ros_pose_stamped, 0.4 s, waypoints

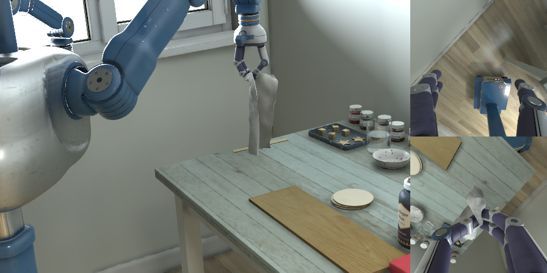R 629 -399 280, 0 0 -100, 11 99 0, 0, tips 0 -6 142, 12 7 145, -12 6 144. L 659 225 186, 0 0 -100, 0 -100 0, 126, tips 0 75 145, 12 -74 147, -12 -74 147. Camera -1117 -874 759, 88 32 -34, 31 -95 -8
right_pose: {position: {x: 0.6294, y: -0.3991, z: 0.2803}, orientation: {x: 0.053, y: 0.999, z: -0.002, w: 0.001}}
right_gripper: {position: 0.0000}
right_thumb: {thumb_x: 0.0000, thumb_y: -0.0058, thumb_z: 0.1423}
right_index: {index_x: 0.0115, index_y: 0.0070, index_z: 0.1449}
right_middle: {middle_x: -0.0115, middle_y: 0.0064, middle_z: 0.1442}
left_pose: {position: {x: 0.6591, y: 0.2254, z: 0.1865}, orientation: {x: -1.000, y: -0.001, z: 0.001, w: 0.001}}
left_gripper: {position: 0.1261}
left_thumb: {thumb_x: 0.0000, thumb_y: 0.0752, thumb_z: 0.1454}
left_index: {index_x: 0.0115, index_y: -0.0741, index_z: 0.1465}
left_middle: {middle_x: -0.0115, middle_y: -0.0741, middle_z: 0.1465}

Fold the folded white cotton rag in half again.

right_pose: {position: {x: 0.6510, y: -0.4195, z: 0.2825}, orientation: {x: -0.169, y: 0.986, z: -0.004, w: 0.006}}
right_thumb: {thumb_x: 0.0000, thumb_y: 0.0077, thumb_z: 0.1352}
right_index: {index_x: 0.0115, index_y: -0.0051, index_z: 0.1395}
right_middle: {middle_x: -0.0115, middle_y: -0.0043, middle_z: 0.1392}
left_pose: {position: {x: 0.6592, y: 0.2253, z: 0.1865}, orientation: {x: -1.000, y: -0.001, z: 0.000, w: 0.001}}
